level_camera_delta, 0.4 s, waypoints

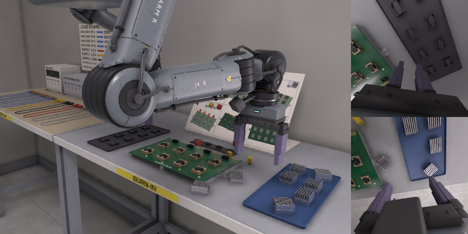R 203 280 703, 0 100 0, 74 0 -68, 94. L -98 324 1130, 0 100 0, -10 0 99, 30. Base. Camera 403, 0 26 96, 100 -1 0

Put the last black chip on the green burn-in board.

R500500500 L403501617500552500500
